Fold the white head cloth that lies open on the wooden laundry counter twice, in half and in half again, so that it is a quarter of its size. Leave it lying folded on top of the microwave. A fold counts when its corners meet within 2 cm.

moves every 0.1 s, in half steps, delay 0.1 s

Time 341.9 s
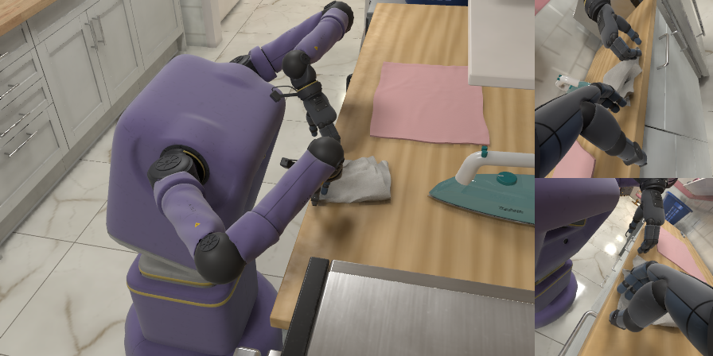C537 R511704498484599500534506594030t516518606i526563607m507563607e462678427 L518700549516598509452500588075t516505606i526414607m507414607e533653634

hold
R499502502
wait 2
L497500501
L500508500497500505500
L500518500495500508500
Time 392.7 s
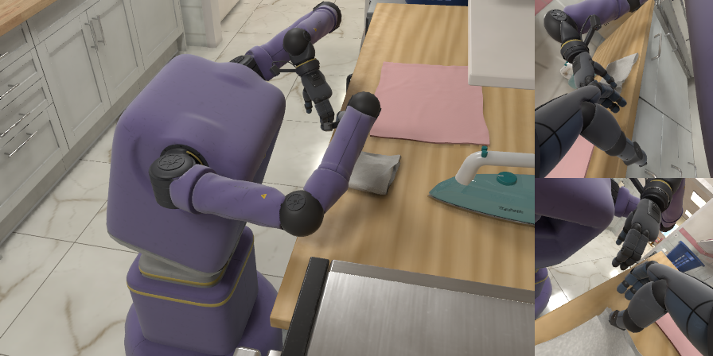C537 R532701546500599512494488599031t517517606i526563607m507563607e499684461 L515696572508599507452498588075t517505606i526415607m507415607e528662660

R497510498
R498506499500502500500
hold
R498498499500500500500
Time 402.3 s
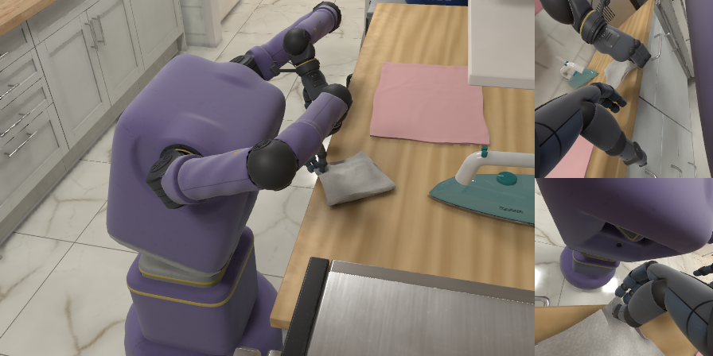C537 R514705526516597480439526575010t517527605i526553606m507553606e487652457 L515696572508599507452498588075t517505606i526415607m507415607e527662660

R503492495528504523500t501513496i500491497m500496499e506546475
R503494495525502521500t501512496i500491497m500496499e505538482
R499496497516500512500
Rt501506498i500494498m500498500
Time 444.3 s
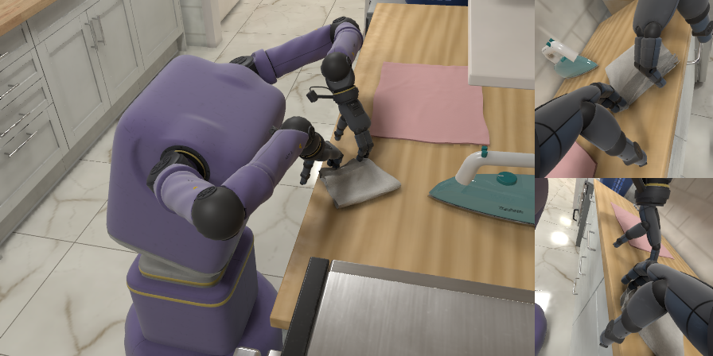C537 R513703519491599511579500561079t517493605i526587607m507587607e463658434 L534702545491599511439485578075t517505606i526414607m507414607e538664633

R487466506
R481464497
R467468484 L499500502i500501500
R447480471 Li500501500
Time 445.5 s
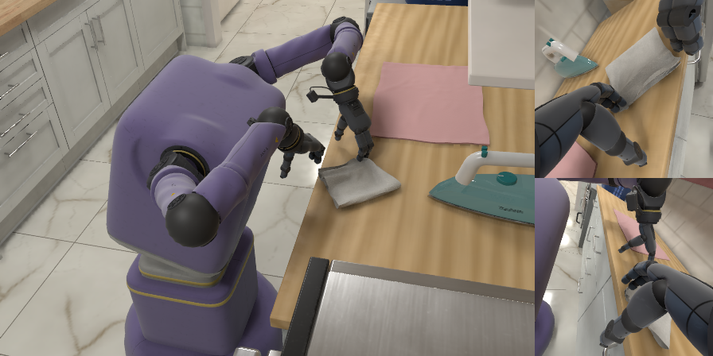C537 R502695515491599511579500561080t517493605i526588607m507588607e452657430 L534702546491599512439485578075t517505606i526415606m507415606e538664633

R488512511
R494516506
R500520500
R504516498
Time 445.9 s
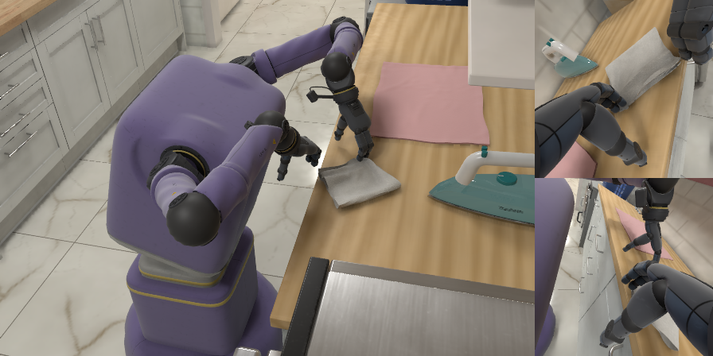C537 R500699516491599511579501561080t517493605i526588607m507588607e453658430 L534702546491599512439485578075t517505606i526415606m507415606e538664633

R507510497
R507506497
R507504497 Li500500501
R503502499
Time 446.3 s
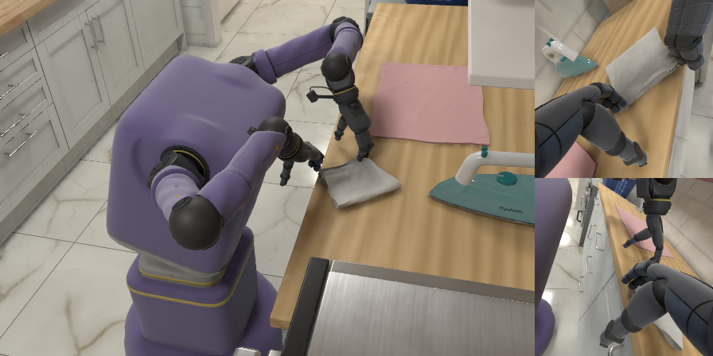C537 R502701515491599511579500561080t517493605i526588607m507588607e454659429 L534702546491599512439485578075t517505606i526415606m507415606e538664633

hold
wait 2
R500500500 Li500499500
R504502498 Li500499500
R505502496 Li500500499
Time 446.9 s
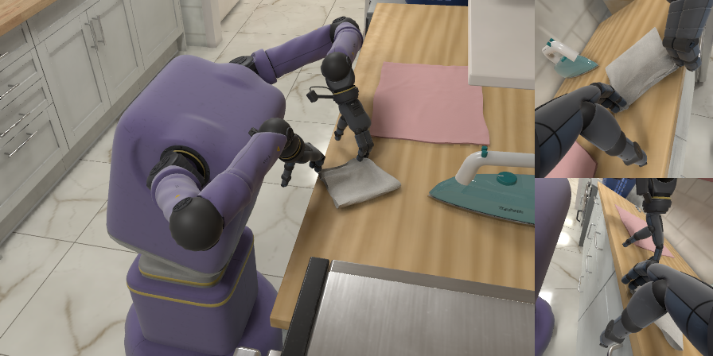C537 R503702515491599511579500561080t517493605i526588607m507588607e454660429 L534702546491599511439485578075t517505606i526414607m507414607e538664633

R504502498 Li500500499
Li500499500
Li500500501
hold
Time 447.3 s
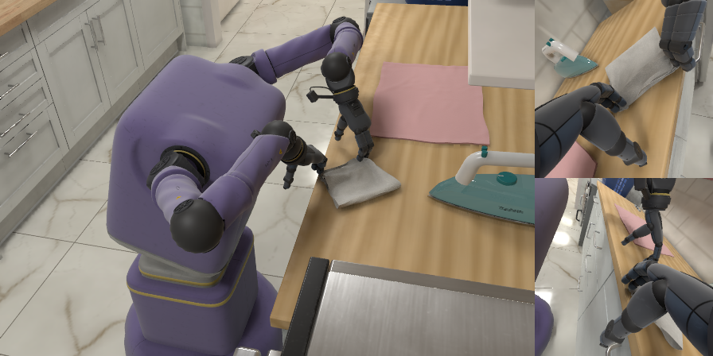C537 R503702515491599511579500561080t517493605i526588607m507588607e454660429 L534702546491599512439485578075t517505606i526414607m507414607e538664633

hold
R501500498
R502502497
R501502498
hold
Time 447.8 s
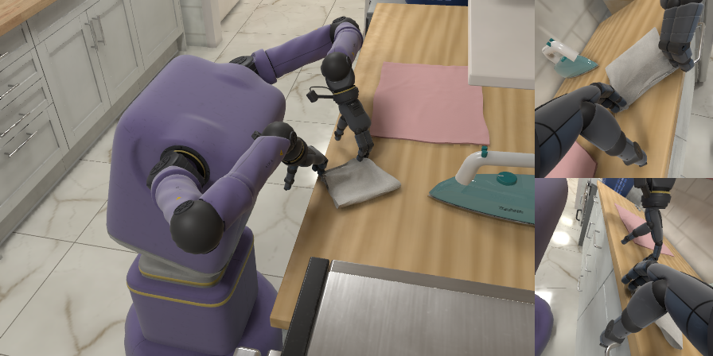C537 R504703514491599511579500562080t517493605i526588607m507588607e454661429 L534702546491599511439485578075t517505606i526415607m507415607e538664633

hold
hold
R499500502
R499504502 Li500500499
R499506502
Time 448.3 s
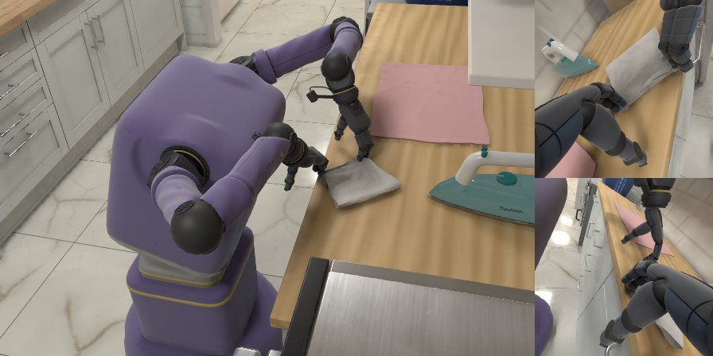C537 R504704514491599511579500561080t517493605i526588607m507588607e454661429 L534702546491599511439485578075t517505606i526415607m507415607e538664633

R499504502
R497504501
R497504501 Li500500501
R499504502
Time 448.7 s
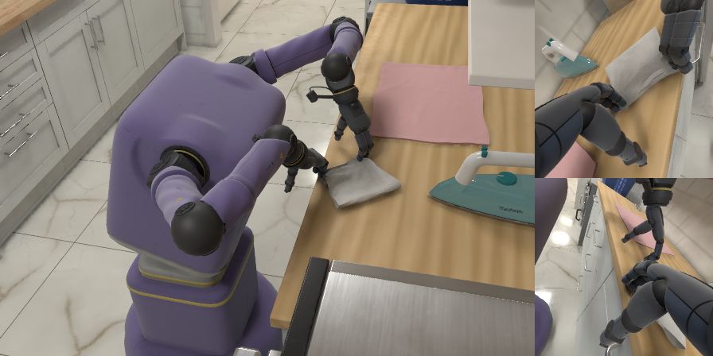C537 R504704514491599512579500561081t517493605i526589607m507589607e454662428 L534702546491599512439485578075t517505606i526414606m507414606e538664633

R499504502m500499500
hold
R497506501
hold
hold
Rm500499500
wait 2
R499490502499500502500
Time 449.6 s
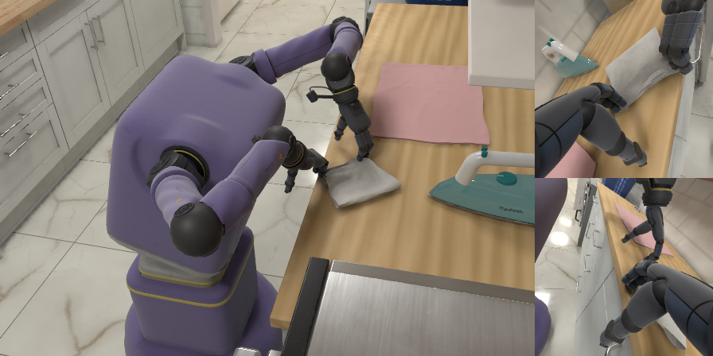C537 R504705514492599512579499561080t517493605i526588606m507588606e454662428 L534702546491599512439485578075t517505606i526414607m507414607e538664633

R497480501
R498472503499500502500
R498470503
R501468503499500502500
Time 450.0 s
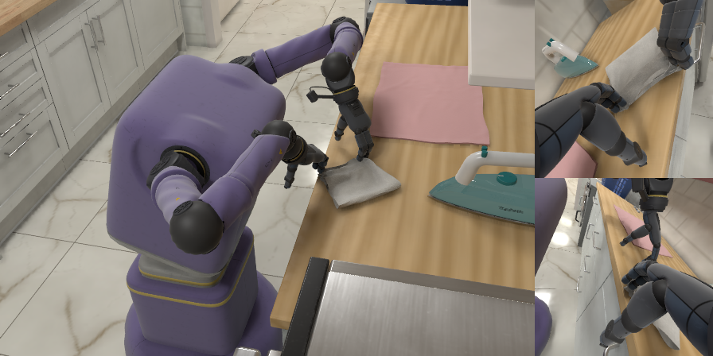C537 R504700514491599512579500561080t517493605i526588607m507588607e454660429 L534702546491599511439485578075t517505606i526415607m507415607e538664633

R502468504
R503472507
R505476508
Li500500499
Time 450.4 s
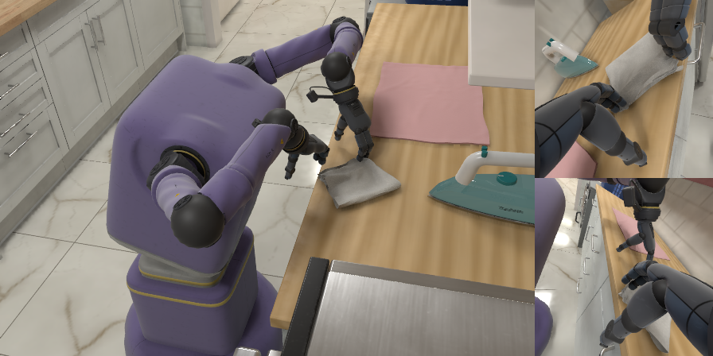C537 R505695515491599511579500561080t517492605i526588607m507588607e454658430 L534702546491599512439485578075t517505606i526415607m507415607e538664633

R499494502
hold
hold
R499498502 L499488502
L497476501i500500501
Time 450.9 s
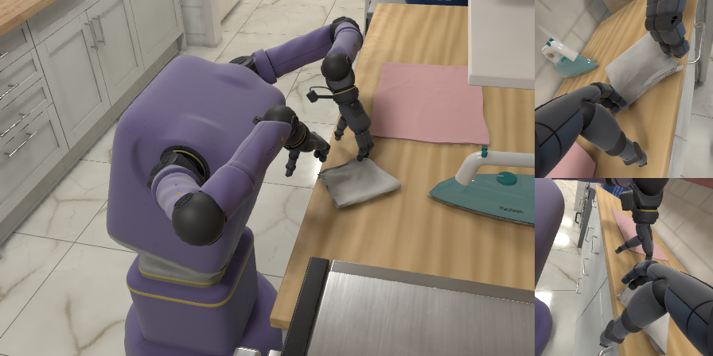C537 R505694515491599511579500561080t517493605i526588607m507588607e455658430 L534702546491599512439485578075t517505606i526415606m507415606e538664633

L497470501
R496498502 L496468500
R488502504 L484468488
R479504508 L469466471
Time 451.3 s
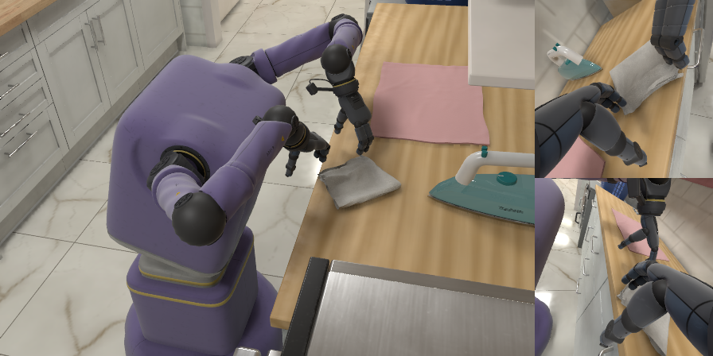C537 R505694515491599511579500561080t517493605i526588607m507588607e455658430 L533696544491599512439485578075t517505606i526414607m507414607e537661631

R474504507 L455474455
R476504508e493494500 L454486454
R485502505 L469494471
hold
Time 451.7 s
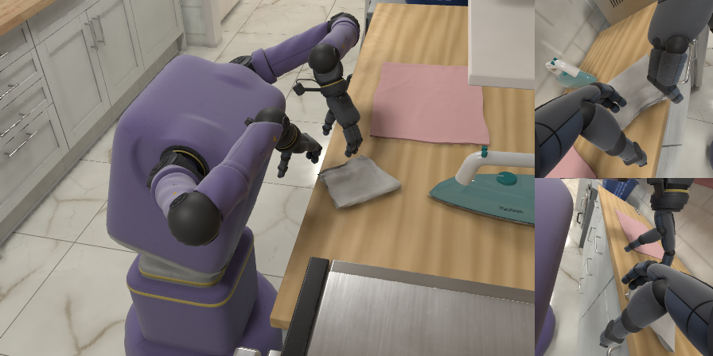C537 R500695517491599511579500561080t517492605i526588607m507588607e453657430 L525692536491599512439485578075t517505606i526414607m507414607e536657622

hold
hold
R496508507 L493502493
R492516509 L488506485
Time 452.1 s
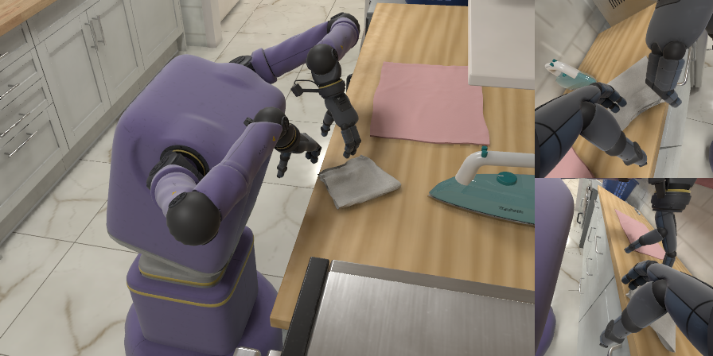C537 R500695517491599512579500561080t517492605i526588607m507588607e453657430 L525692536491599512439485578075t517505606i526414607m507414607e536656621

R492520509 L486508481
R493520507 L485508483
R496520507 L486508484
R498518503 L488510485
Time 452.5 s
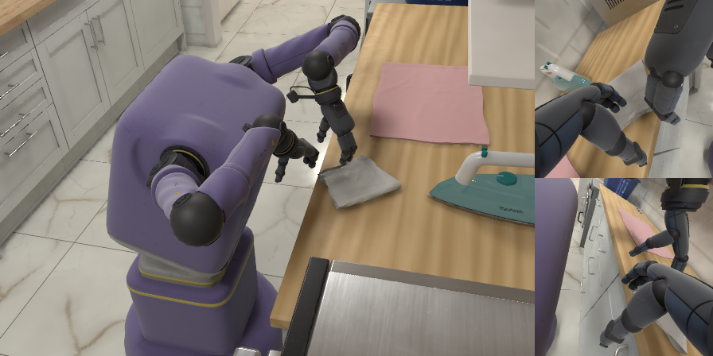C537 R499700518491599511579500561080t517492605i526588607m507588607e454657430 L522695531491599512439485578075t517505606i526414607m507414607e536657616

R499518502 L492514490e501502491
R499518502 L495516497
R499510502 L497518501
L497518501
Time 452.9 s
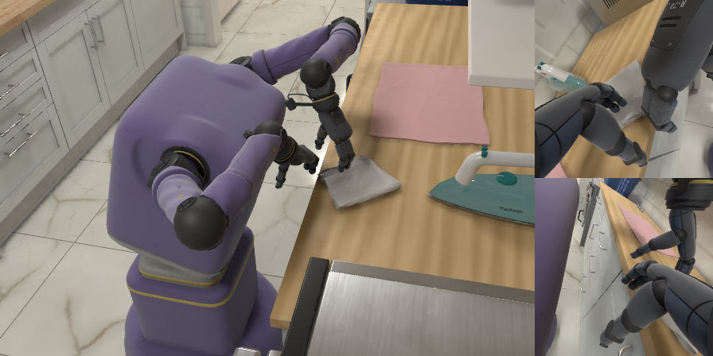C537 R499705518491599512579500562080t517492605i526588607m507588607e455660430 L521699529491599512439485578075t517505606i526414607m507414607e536657614

L496510502
hold
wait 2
L499498502
L499500502
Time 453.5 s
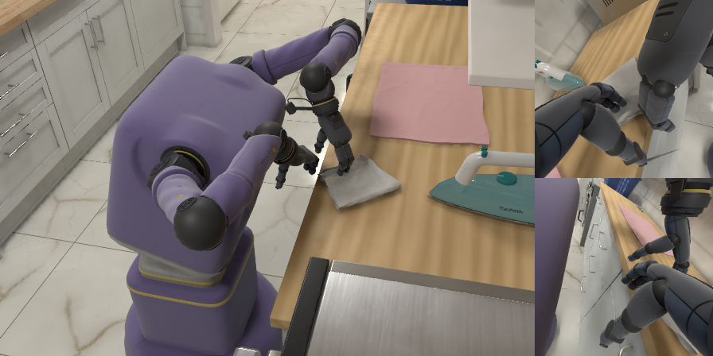C537 R499705518491599512579500561080t517492605i526588607m507588607e455660430 L521700529491599512439485578075t517505606i526414607m507414607e537658614

hold
L499500502
hold
L497500501
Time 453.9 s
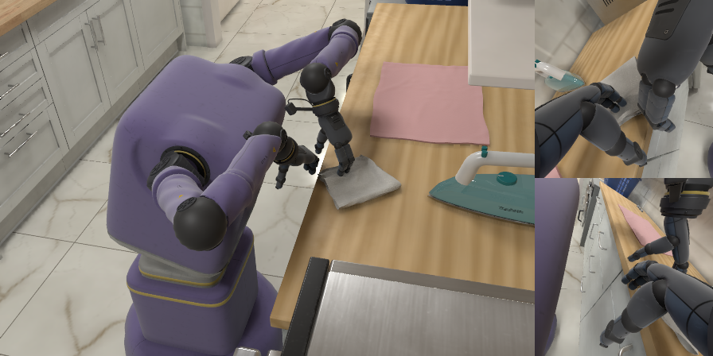C537 R499705518491599512579500561080t517492605i526588607m507588607e455660430 L521701529491599512439485578075t517505606i526414607m507414607e537658614

L497500501
hold
L498500503
L498500503
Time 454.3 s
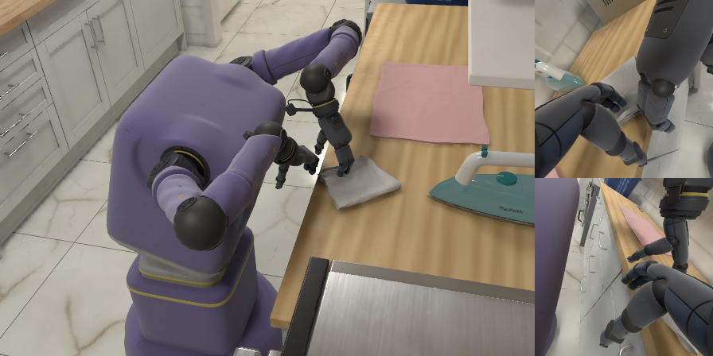C537 R499705518491599512579500561080t517492605i526588607m507588607e455660430 L521701529491599512439485578075t517505606i526414607m507414607e537659613

L499500502
hold
hold
hold
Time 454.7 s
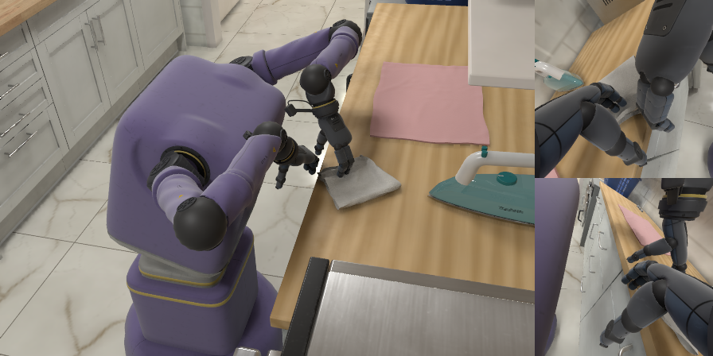C537 R499705518491599512579500561080t517492605i526588607m507588607e455660430 L521702529491599512439485578075t517505606i526414607m507414607e537659613

hold
L499500502
hold
L498500503
L498500503
L499500502
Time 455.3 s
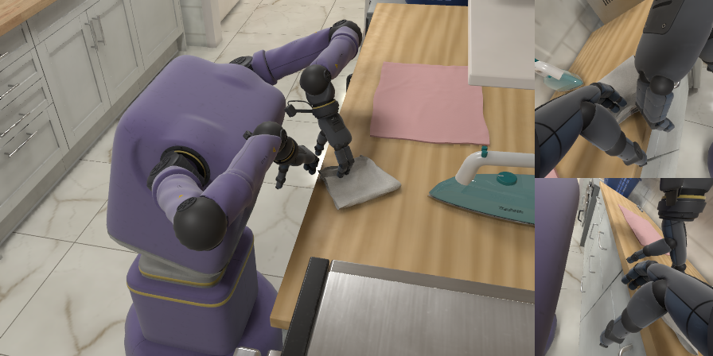C537 R499705518491599512579500561080t517492605i526588607m507588607e455660430 L521702529491599512439485578075t517505606i526414607m507414607e537659614

hold
L499500502
hold
Li500500499
hold
R500498500
R501496498 L498500503
R504496498
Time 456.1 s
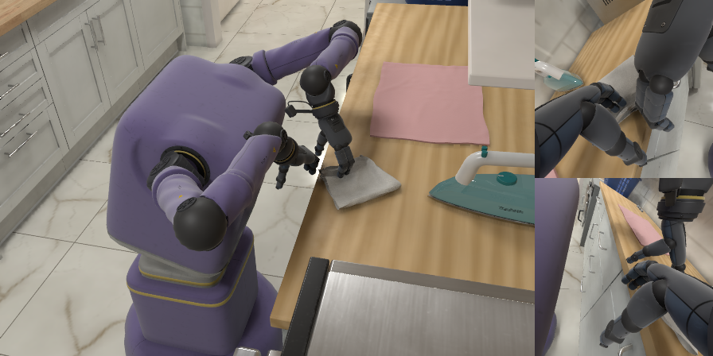C537 R499705518491599511579500562080t517492605i526588607m507588607e455660430 L521702529491599512439485578075t517505606i526415606m507415606e537659614

R505496496 L499502502
R503496495 Li500500501
R502494497 L499500502
R504490498
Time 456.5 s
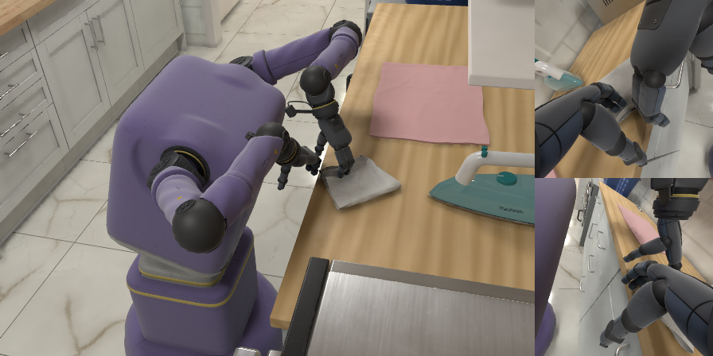C537 R500704517491599512579500561080t517492605i526588607m507588607e455660429 L521702529491599512439485578075t517505606i526415606m507415606e537659614

R504490498e497494501
R504490498
R504492498
R505494496
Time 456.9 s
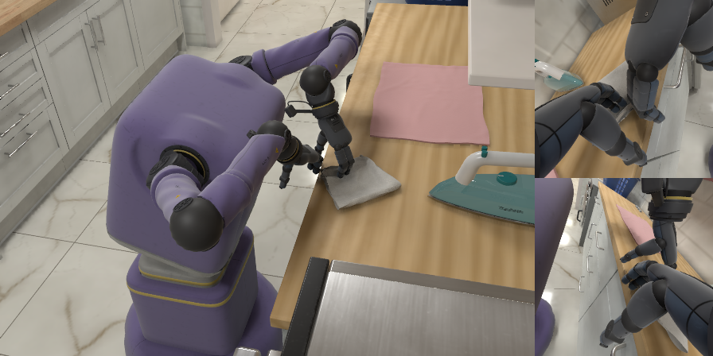C537 R501703516491599511579500561080t517492605i526588607m507588607e454659429 L521702529491599512439486578075t517505606i526415607m507415607e537659614

R505492496
R502492497
hold
hold
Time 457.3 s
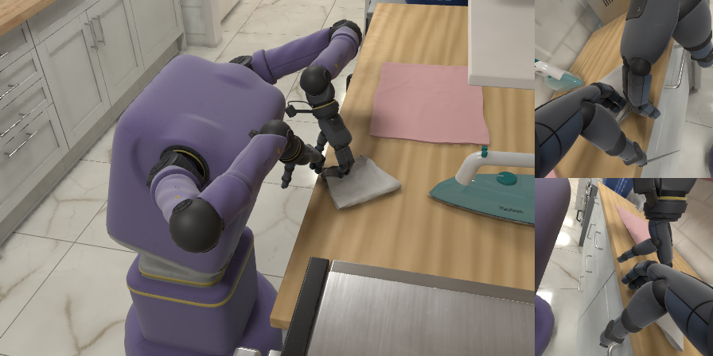C537 R502702515491599512579500562080t517492605i526588607m507588607e453660429 L521702529491599511439486578075t517505606i526415607m507415607e537659614

hold
R502496501
R504494498
R505494496
R505494496
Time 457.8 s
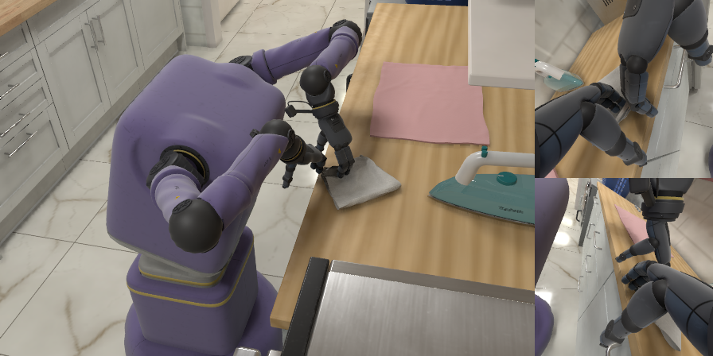C537 R503701514491599512579500561080t517492605i526588607m507588607e453660429 L521702529491599511439486578075t517505606i526415607m507415607e537659614

R505496496
R505498496 Li500499500
R505498496
R507500497 Lm500499500
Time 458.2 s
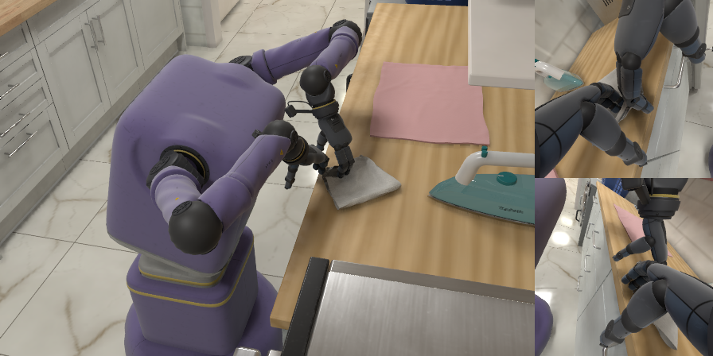C537 R505701513491599511579500561080t517492605i526588607m507588607e453661428 L521702529491599511439486578075t517505606i526415607m507415607e537659614

R504502498
R503504499
R500504500
hold
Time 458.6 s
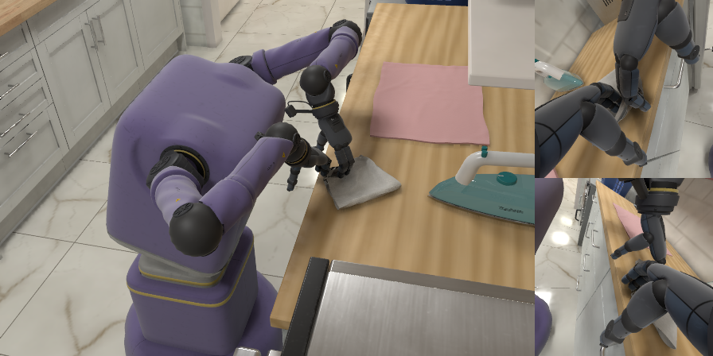C537 R506702512491599511579500561080t517492605i526588607m507588607e453661428 L521702529491599512439486578075t517505606i526415607m507415607e537659614

hold
hold
R498492503
R500486504
R500484504
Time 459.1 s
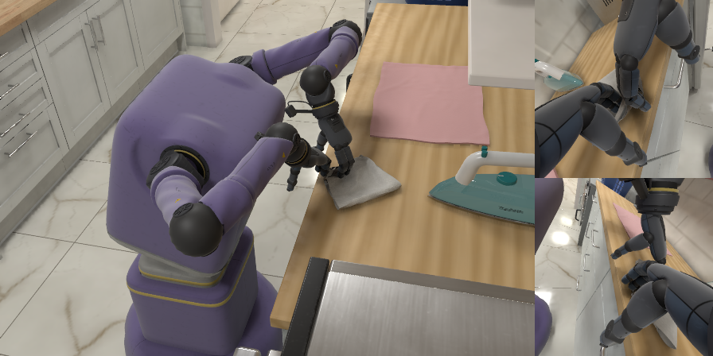C537 R506701512491599511579500561080t517492605i526588607m507588607e454661428 L521702529491599512439486578075t517505606i526414607m507414607e537659614

R500486504
hold
hold
hold
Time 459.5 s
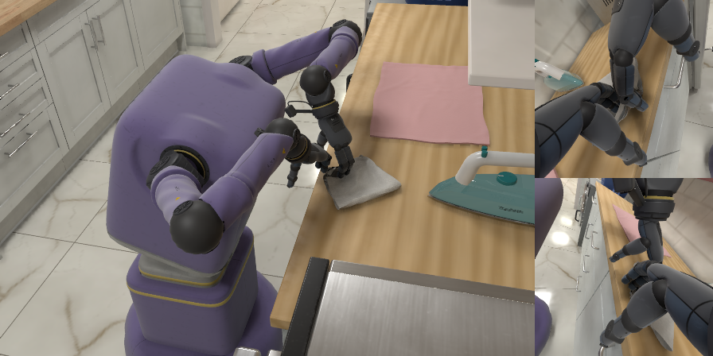C537 R506700513491599511579500561080t517492605i526588607m507588607e454661429 L521702529491599512439486578075t517505606i526414607m507414607e537659614

R499494502
R496492502
R495490504
R495492504
R498494503
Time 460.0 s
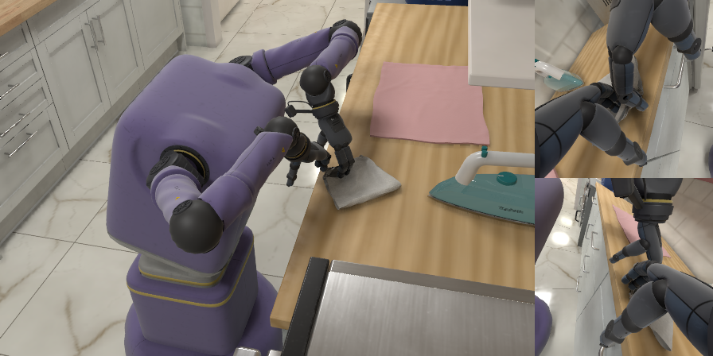C537 R505699513491599512579500561080t517492605i526588607m507588607e454660429 L521702529491599512439486578075t517505606i526414607m507414607e537659614

hold
hold
hold
R499502502
R499506502
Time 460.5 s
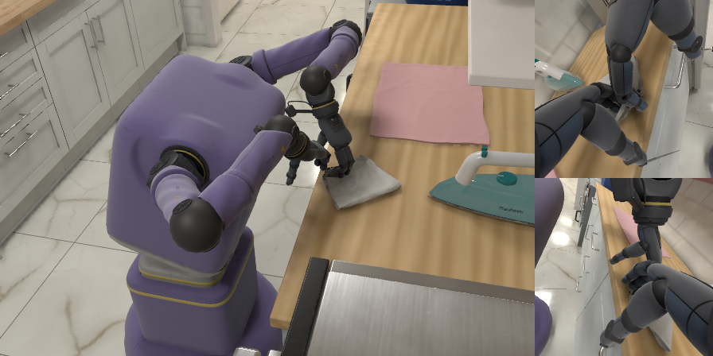C537 R505698513491599511579500561080t517492605i526588607m507588607e454660429 L521702529491599512439486578075t517505606i526414607m507414607e537659614

R499506502 Li500500499
R499506502
R499506502
R499506502
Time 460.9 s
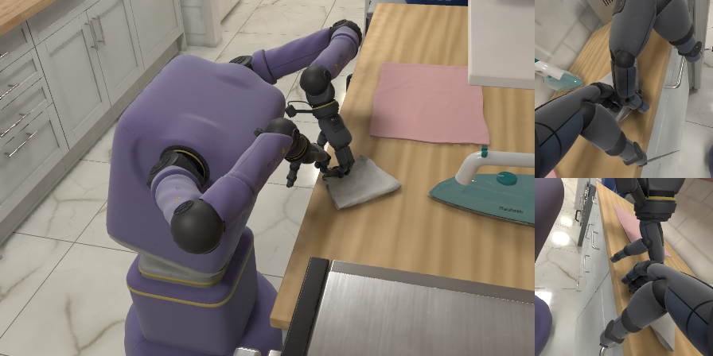C537 R505700513491599511579500561080t517492605i526588607m507588607e454661429 L521702529491599512439485578075t517505606i526415606m507415606e537659614

R501506503
R501506503
hold
hold
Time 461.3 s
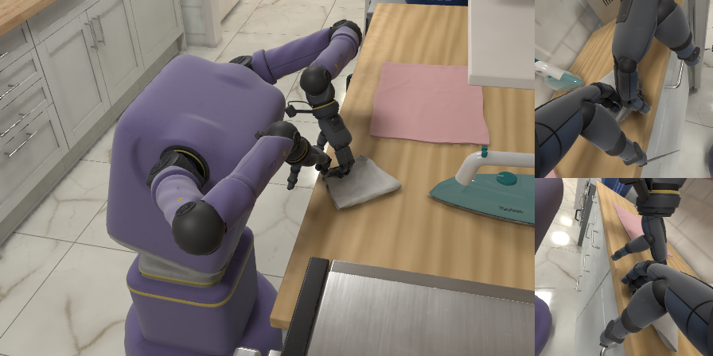C537 R506702513491599511579500561080t517492605i526588607m507588607e455661429 L521702529491599512439485578075t517505606i526415606m507415606e537659614

hold
R499502497 Li500499500
R500506496
hold
hold
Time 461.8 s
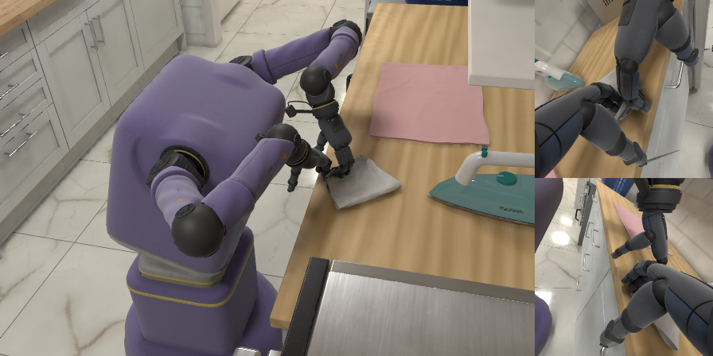C537 R506703512491599512579500562080t517492605i526588607m507588607e454662428 L521702529491599512439485578075t517505606i526414606m507414606e537659614

Li500500501
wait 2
R499500502 Lm500501500
R499504502 Lm500501500
R499504502 Lm500501500
R499504502 Lm500500499
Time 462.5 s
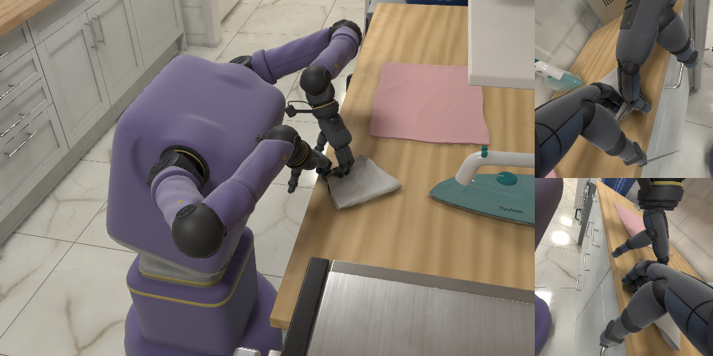C537 R506704512491599511579500561080t517492605i526588607m507588607e454663428 L521702529491599511439486578075t517505606i526415607m507415607e537659614

R499504502 Li500500499
R497504501
R497504501
R499504502
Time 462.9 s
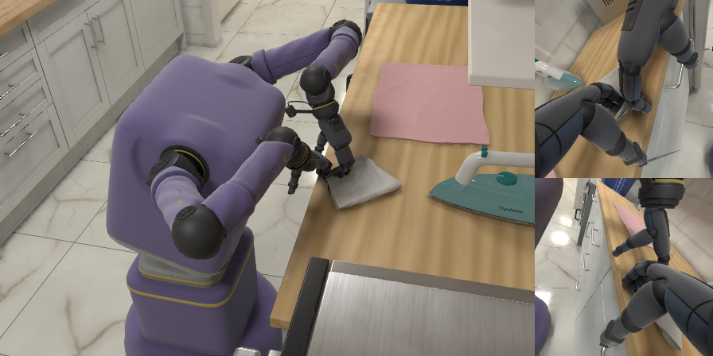C537 R506705512491599512579499561080t517492605i526588606m507588606e454663428 L521702529491599512439485578075t517505606i526415606m507415606e537659614

R499504502 Li500500501m500500501
L498502503
R499506502
hold
L499502502
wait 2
R497494501
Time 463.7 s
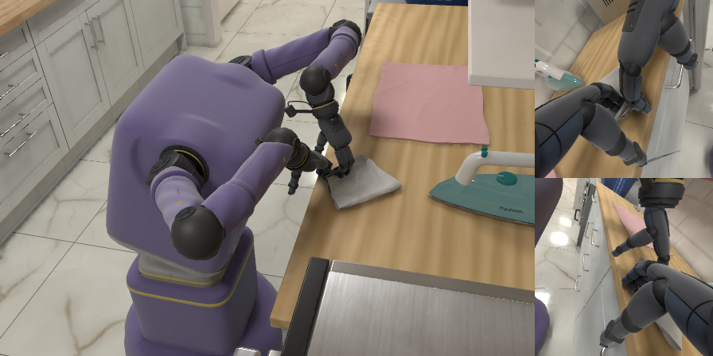C537 R506705512492599512579499561080t517492605i526588606m507588606e454663428 L521702529491599511439486578075t517505606i526414607m507414607e537659614

R497482501
R498472503
R498466503 L496500502
R498466503 L496488502
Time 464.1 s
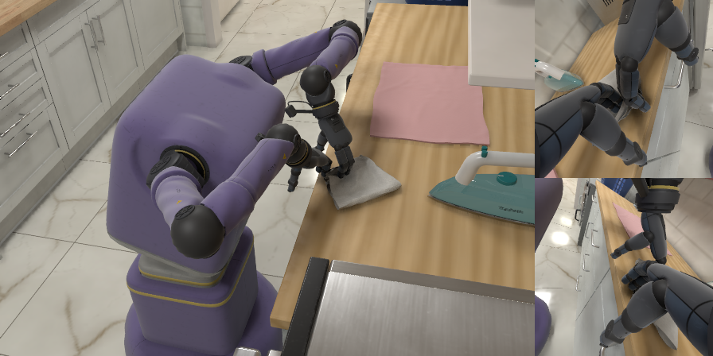C537 R506701512491599512579500561080t517492605i526588607m507588607e454662428 L521702529491599511439486578074t517505606i526415607m507415607e537659614

R497468505 L498476503
R495470508 L499466502
R496474510 L500464504
R497484508 L511468524
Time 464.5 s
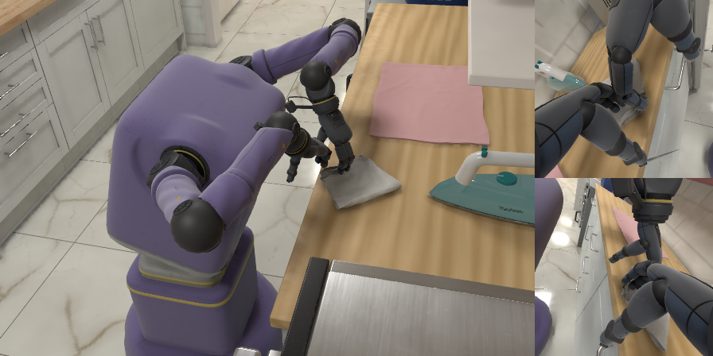C537 R506695513491599511579500561080t517492605i526588607m507588607e454660429 L521698529491599512439485578075t517505606i526414607m507414607e536657614

L525474547
L535484565
L538494574
L534498569e500516574
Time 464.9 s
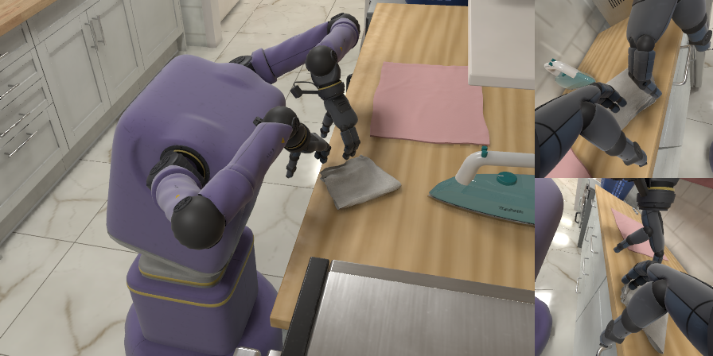C537 R506694514491599511579500561080t517492605i526588607m507588607e454659430 L526693538491599512439485578075t517505606i526414607m507414607e537657623

L528496556
L517496532
hold
hold
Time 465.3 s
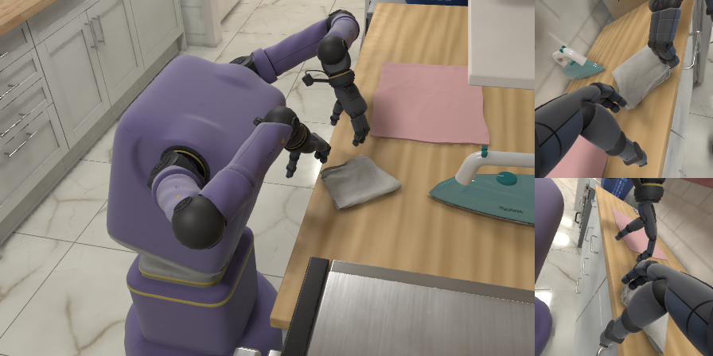C537 R506694514491599511579500561080t517492605i526588607m507588607e455659430 L532693549491599512439485578075t517505606i526414607m507414607e536660635

hold
R526498493e510498504 L510500488504502498500
R556500486 L523500475508502495500
R574500481 L528504471509502494500
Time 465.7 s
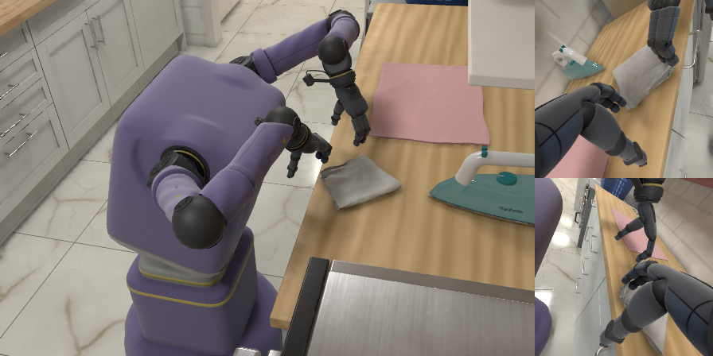C537 R510694513491599511579500561080t517492605i526588607m507588607e457659431 L534693548492599514440484578075t517505606i526414607m507414607e537660632

R581500478 L529504469509502494500
R582500479 L529502469509502494500
R581502481501500498500e540508516 L528504471509500494500
R574504481 L523504475506500494500
